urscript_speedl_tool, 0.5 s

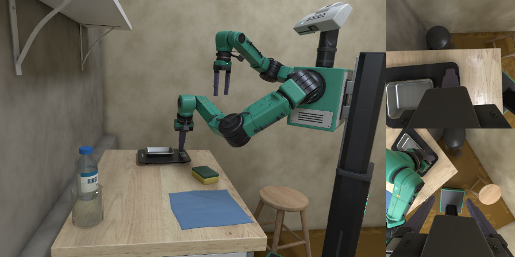R 131 105 1193, 0 100 0, 59 0 80, 80. L -37 360 1178, -7 94 34, 98 0 21, 0. Camera 398, 1 22 97, 100 -5 0

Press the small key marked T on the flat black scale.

speedl(in_tool([0.000, 0.000, 0.000, 0.00, 0.00, 0.00]), a=5) # right
rq_move(0) # right
speedl(in_tool([0.011, 0.000, -0.030, 0.00, 0.00, 0.00]), a=5) # left
rq_move(255) # left
